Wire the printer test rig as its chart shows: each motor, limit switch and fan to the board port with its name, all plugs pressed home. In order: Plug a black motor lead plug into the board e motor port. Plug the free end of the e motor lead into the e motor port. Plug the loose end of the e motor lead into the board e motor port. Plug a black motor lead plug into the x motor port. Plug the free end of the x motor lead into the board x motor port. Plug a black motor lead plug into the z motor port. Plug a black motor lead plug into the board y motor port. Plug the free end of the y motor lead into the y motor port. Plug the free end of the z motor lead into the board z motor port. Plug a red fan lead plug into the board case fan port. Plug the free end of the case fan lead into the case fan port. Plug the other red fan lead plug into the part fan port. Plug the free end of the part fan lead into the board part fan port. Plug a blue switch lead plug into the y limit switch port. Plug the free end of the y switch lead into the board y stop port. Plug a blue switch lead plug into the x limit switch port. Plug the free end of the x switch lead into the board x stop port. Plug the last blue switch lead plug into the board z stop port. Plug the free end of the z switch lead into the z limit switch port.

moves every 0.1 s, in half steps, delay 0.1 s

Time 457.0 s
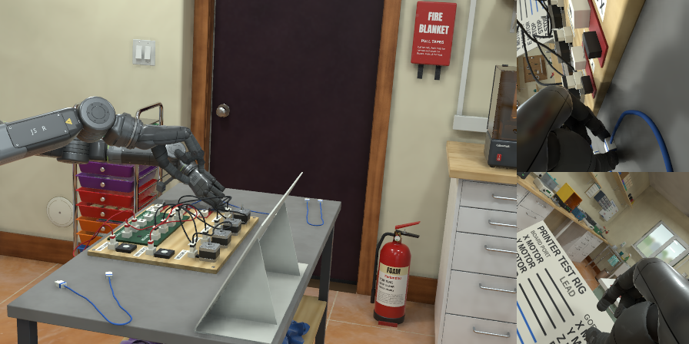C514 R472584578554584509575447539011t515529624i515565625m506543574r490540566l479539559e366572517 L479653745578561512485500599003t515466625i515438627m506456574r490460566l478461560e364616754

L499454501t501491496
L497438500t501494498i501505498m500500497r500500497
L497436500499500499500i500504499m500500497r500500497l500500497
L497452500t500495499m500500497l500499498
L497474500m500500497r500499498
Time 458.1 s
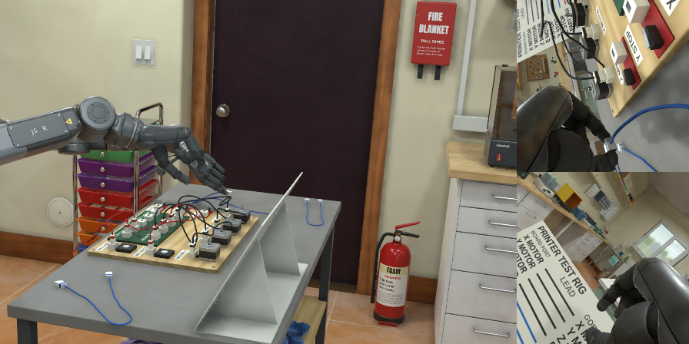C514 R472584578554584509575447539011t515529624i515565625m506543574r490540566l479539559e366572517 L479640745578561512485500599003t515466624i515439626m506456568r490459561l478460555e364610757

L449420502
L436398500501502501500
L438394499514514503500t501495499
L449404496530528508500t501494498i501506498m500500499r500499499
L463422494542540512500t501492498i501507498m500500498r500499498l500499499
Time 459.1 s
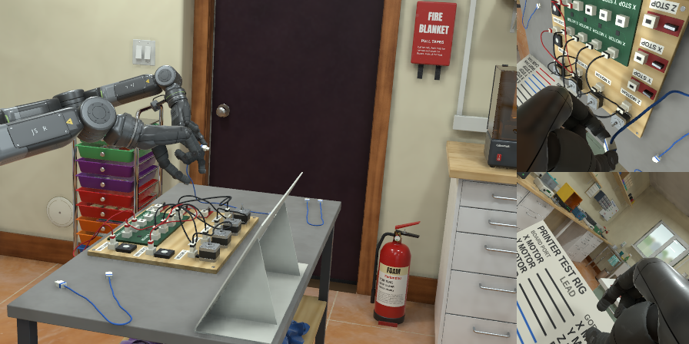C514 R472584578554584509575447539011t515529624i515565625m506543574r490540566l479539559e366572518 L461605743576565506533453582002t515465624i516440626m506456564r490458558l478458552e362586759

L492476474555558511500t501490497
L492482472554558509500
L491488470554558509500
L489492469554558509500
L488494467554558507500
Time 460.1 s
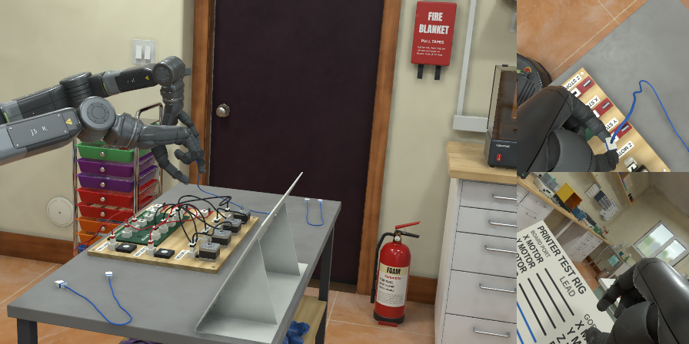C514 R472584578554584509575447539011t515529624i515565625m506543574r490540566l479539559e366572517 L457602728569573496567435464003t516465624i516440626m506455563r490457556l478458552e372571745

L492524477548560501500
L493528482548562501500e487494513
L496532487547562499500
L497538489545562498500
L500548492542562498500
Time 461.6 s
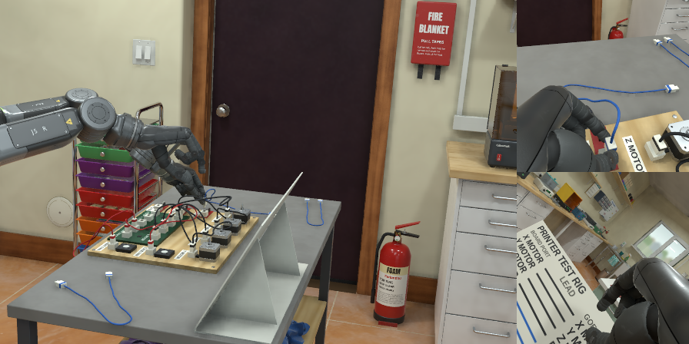C514 R472584578554584509575447539011t515529624i515565625m506543574r490540566l479539559e366572517 L466641720561578487481498402003t516465624i516440626m506455563r490457556l478458551e372584749

L499498501m500501503r500501502l501501502
Lm500501504r500501503l501501503
hold
hold
L499498504
hold
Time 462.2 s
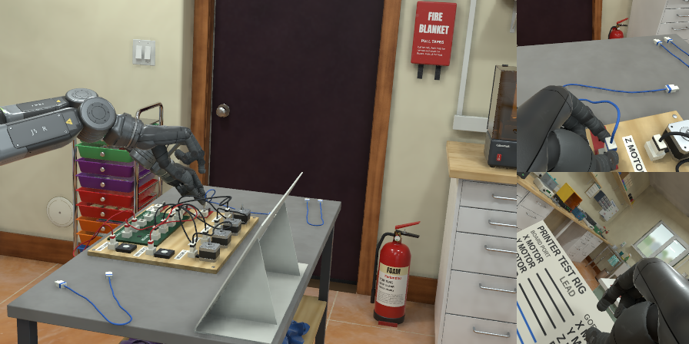C514 R472584578554584509575447539011t515529624i515565625m506543574r490540566l479539559e366572517 L466641720561578487481498402003t515465624i515439626m506456567r490458559l478459554e372584749

hold
hold
L497502503499504499500
L496506504499506499500
L494508506
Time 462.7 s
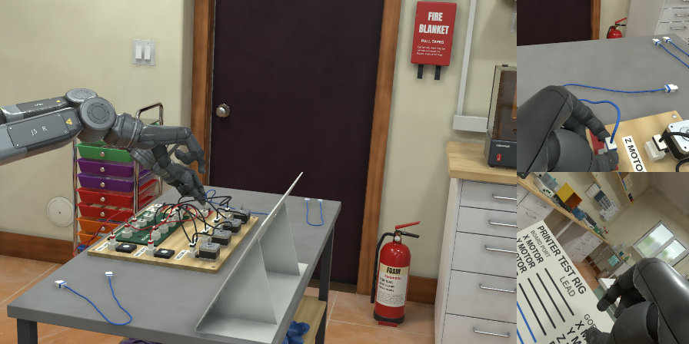C514 R472584578554584509575447539011t515529624i515565625m506543574r490540566l479539559e366572517 L466641721561578485480497402003t515465624i515439626m506456567r490458559l478459554e372584750

L497508503
L499508501
L497510500
L497506500
hold
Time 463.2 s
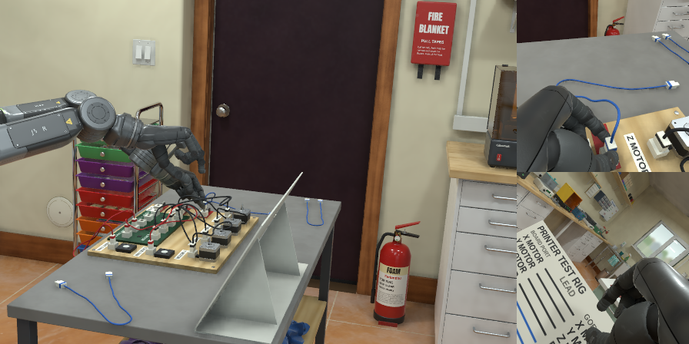C514 R472584578554584509575447539011t515529624i515565625m506543574r490540566l479539559e366572517 L465644721561578485479497402003t516465624i515439626m506456567r490458559l478459554e371586751

Li501506498m500500501r500501501l501500501
Lt500494499i501507498
Lt500493498i501508497m500500499r500500499l501500500
L497502500503504500500t500488496i502512496l500500499
L497504500507508499500t501482494i503517494m500499498r500499498l500500498
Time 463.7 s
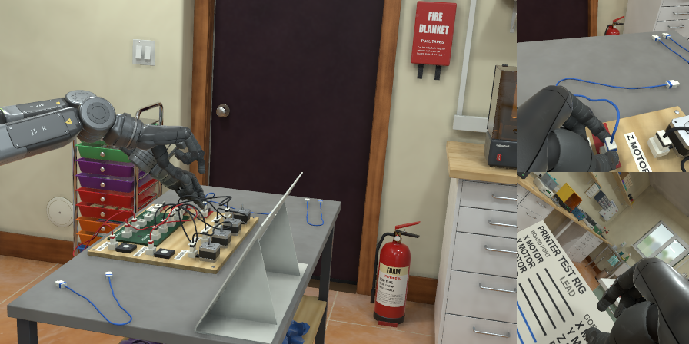C514 R472584578554584509575447539011t515529624i515565625m506543574r490540566l479539559e366572517 L465644721561578485479497402002t516465624i515440626m506456567r490459560l479459554e371586751

L496508501507508499500t501481493i503518493m500499498r500499498
L496510501m500499498r500499498l500499498
L499514501m500500498r500499498
L499518501t500483494m500500498
L499516501e504502496
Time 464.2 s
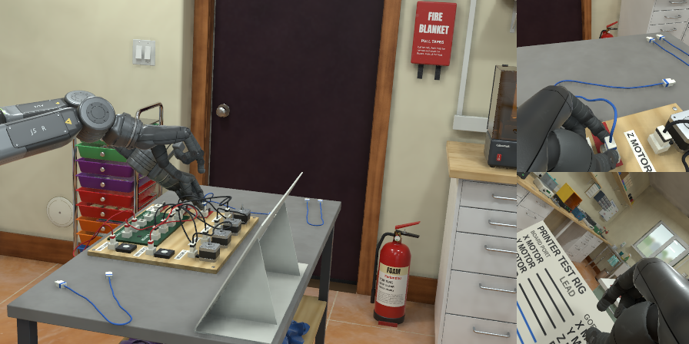C514 R472584578554584509575447539011t515529624i515565625m506543574r490540566l479539559e366572518 L465645721561578485475501403001t516464624i516440625m507455564r490457557l478458551e371586751

Le504500496
hold
L497504503
L497502503
L497500503
L497498503
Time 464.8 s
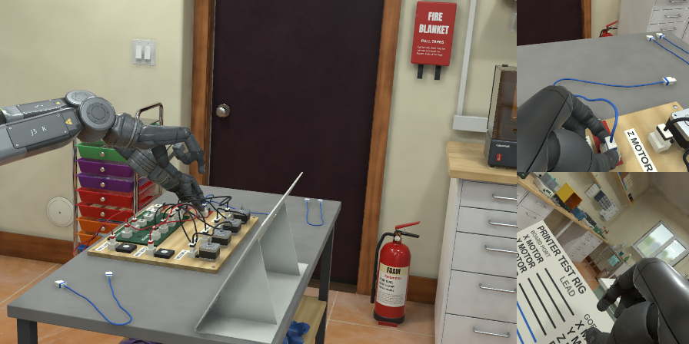C514 R472584578554584509575447539011t515529624i515565625m506543574r490540566l479539559e366572518 L465646721561578485475501403002t516465624i516440625m507455563r490457556l478458551e371586751

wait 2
L497498503t500491497i502509497
L497496503t501500500i500501500
Lt500501500i500499500
L497492503t500501500i500498500
L489476503t500501500i500498500
L477454502t500502500i500497500
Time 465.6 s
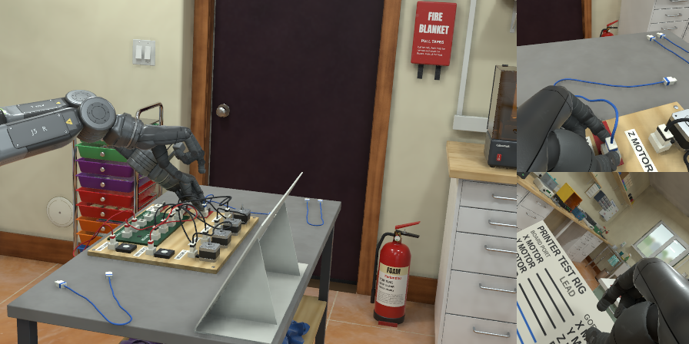C514 R472584578554584509575447539011t515529624i515565625m506543574r490540566l479539559e366572517 L465645721560578485475501403005t516467625i516439626m507455563r490457556l478458551e371586751

L460422502t499507500i499494500m500501504r500501502l501502502
L448398503t499506500i499496500r500503504l501502503
L442380503m500501508r500502506l501502506e452438525
L445378503504502504500i500499500m500500505r500501503
L455390505514510520500m500500504r500500502
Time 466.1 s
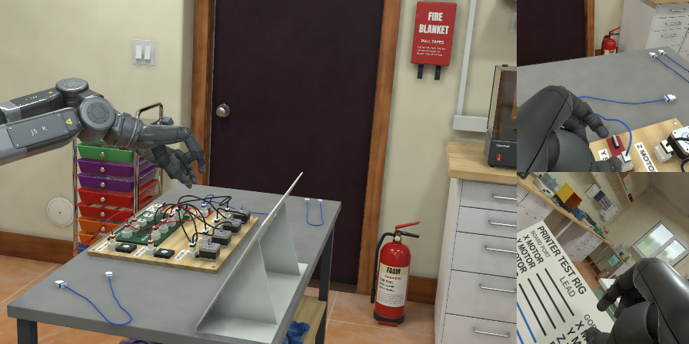C514 R472584578554584509575447539011t515529624i515565625m506543574r490540566l479539559e366572517 L455626722561578485475501403013t515473625i515433626m507456567r490460560l479460554e363576757

L467408507525522537500m500500502r500500502l500500502
L481432512533536543500m500500502l500500502
L493454518536548540500m499500502r500500502
L497464531535558527500m499500502r500500502
L496464542531564515500m500500502r500500502
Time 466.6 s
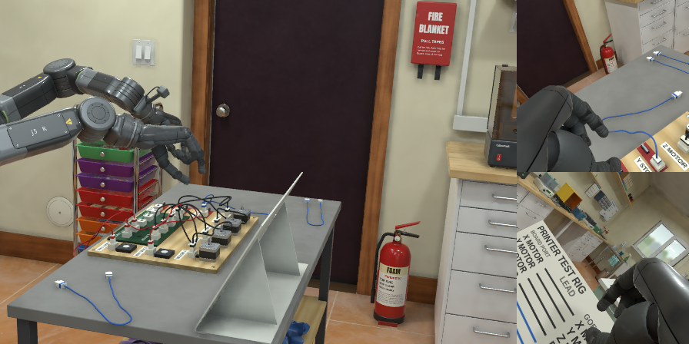C514 R472584578554584509575447539011t515529624i515565625m506543574r490540566l479539559e366572518 L448606724535593493452512413014t515473625i515432626m507457572r490460564l479461559e357563756

L493458556528566500500
L491458559527560491500
L489462552521546485500
L491476534513530485500
L494486517507514490500
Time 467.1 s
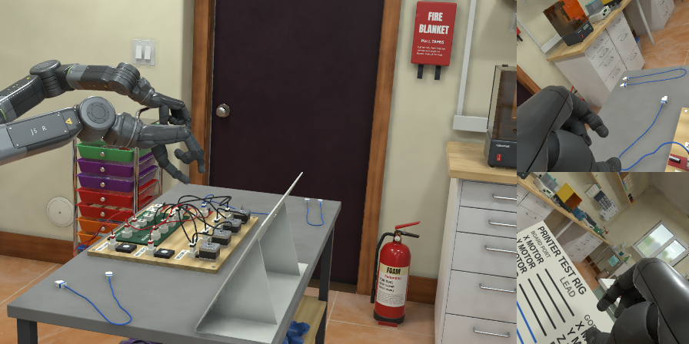C514 R472584578554584509575447539011t515529624i515565625m506543574r490540566l479539559e366572517 L446596737532595500417528453014t515473625i515432626m507457574r490460566l479461559e343567767

L497494506
hold
L499498499499500499500
L497498500
hold
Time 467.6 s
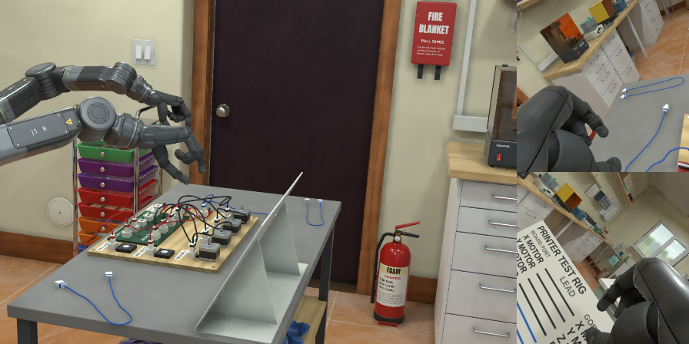C514 R472584578554584509575447539011t515529624i515565625m506543574r490540566l479539559e366572518 L446595739536593501415534459014t515473625i515432626m507457574r490460566l479461559e339569769

B501503497
B505513490
B510526479
B515539468
B519548459
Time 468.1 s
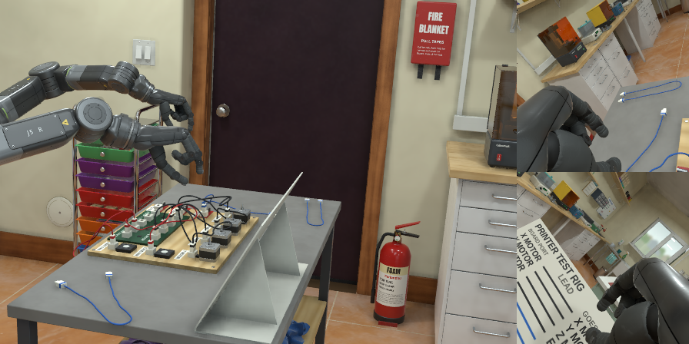C514 R470584577554584508577447536011t515529624i515565625m506543574r490540566l479539559e364572521 L449594738537593500414534462014t515473625i515432626m507457574r490460566l479461559e344569773

B522555454
B524557452
B524557453
B521551457
B517543464
